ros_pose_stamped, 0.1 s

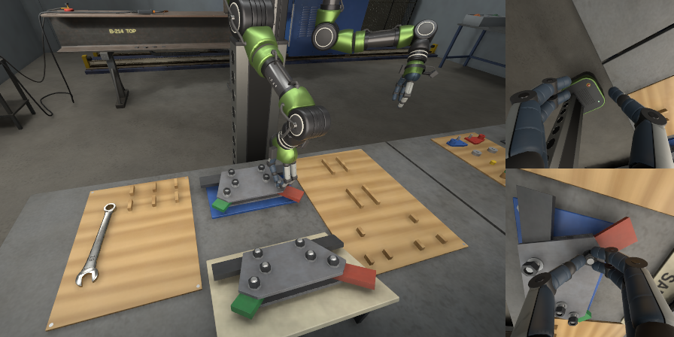R 564 -138 52, 4 0 -100, 95 32 4, 7, tips 0 -14 144, 12 10 145, -12 10 145. L 349 452 164, -1 0 -100, 83 -56 0, 55, tips 0 37 146, 12 -35 146, -12 -36 146. Base. Camera 1048 -388 537, -73 25 -63, 29 96 4
right_pose: {position: {x: 0.5638, y: -0.1382, z: 0.0519}, orientation: {x: 0.584, y: 0.811, z: 0.014, w: 0.016}}
right_gripper: {position: 0.0073}
right_thumb: {thumb_x: 0.0000, thumb_y: -0.0144, thumb_z: 0.1441}
right_index: {index_x: 0.0115, index_y: 0.0104, index_z: 0.1449}
right_middle: {middle_x: -0.0115, middle_y: 0.0095, middle_z: 0.1446}
left_pose: {position: {x: 0.3487, y: 0.4522, z: 0.1638}, orientation: {x: -0.885, y: -0.466, z: 0.003, w: 0.001}}
left_gripper: {position: 0.0550}
left_thumb: {thumb_x: 0.0000, thumb_y: 0.0366, thumb_z: 0.1457}
left_index: {index_x: 0.0115, index_y: -0.0350, index_z: 0.1462}
left_middle: {middle_x: -0.0115, middle_y: -0.0362, middle_z: 0.1464}
base: {forward: 0.0000, left: 0.0000, turn_left: 0.000}

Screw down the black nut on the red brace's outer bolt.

right_pose: {position: {x: 0.5638, y: -0.1370, z: 0.0528}, orientation: {x: 0.809, y: 0.588, z: 0.006, w: 0.014}}
right_gripper: {position: 0.0000}
right_thumb: {thumb_x: 0.0000, thumb_y: 0.0105, thumb_z: 0.1311}
right_index: {index_x: 0.0115, index_y: -0.0057, index_z: 0.1369}
right_middle: {middle_x: -0.0115, middle_y: -0.0065, middle_z: 0.1376}
left_pose: {position: {x: 0.3489, y: 0.4522, z: 0.1638}, orientation: {x: -0.885, y: -0.466, z: 0.003, w: 0.001}}
left_gripper: {position: 0.0555}
left_index: {index_x: 0.0115, index_y: -0.0353, index_z: 0.1462}
left_middle: {middle_x: -0.0115, middle_y: -0.0363, middle_z: 0.1464}
base: {forward: 0.0000, left: 0.0001, turn_left: 0.000}
